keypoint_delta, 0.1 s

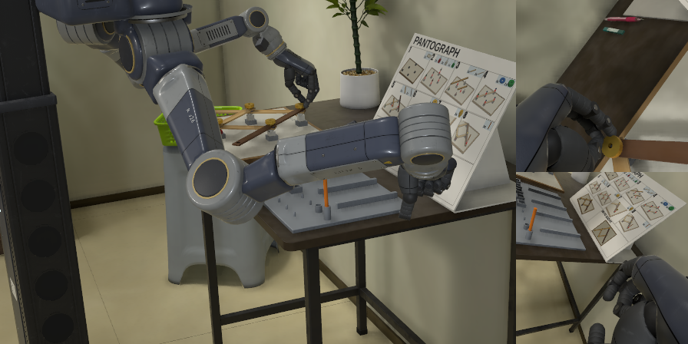R 204 495 1233, -8 95 30, 33 -26 91, 16, tips 18 25 107, 17 69 107, 6 43 74, -10 40 66, -22 39 60. L 78 554 2126, 0 100 1, -100 0 7, 0, tips 5 -50 117, 25 -58 126, 7 -55 124, -10 -43 56, -22 -42 51. Base. Camera 629, -2 33 94, 100 6 0

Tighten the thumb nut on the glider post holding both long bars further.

R499500500500501496503498504t500500500i500500501m500500500r500500499l500501500 L498493499498499499498499499t512490496i495518493m498511494r500501500l500500500 B500500500
